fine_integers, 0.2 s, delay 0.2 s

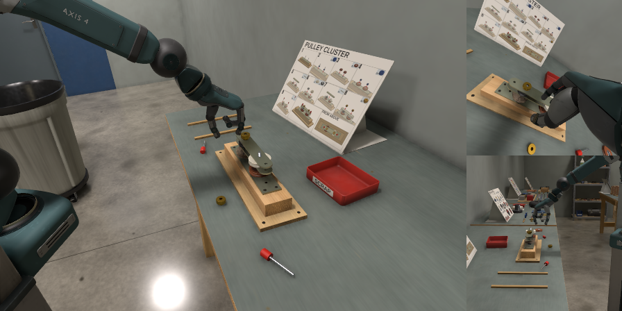R 344 -426 166, 13 5 -99, 36 -93 0, 23, tips 15 20 124, 16 73 126, 7 43 74. Base. Camera -323 -593 505, 84 20 -51, 19 -98 -7
34369,-42597,16589,-30594,-5618,-2125,2343,1530,2006,12450,1551,7348,12582,658,4349,7387,0,0,0

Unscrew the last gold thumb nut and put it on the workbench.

38834,-44626,16704,-30529,-4631,-3491,2296,1514,2018,12449,1551,7416,12580,657,4390,7355,-2,0,0
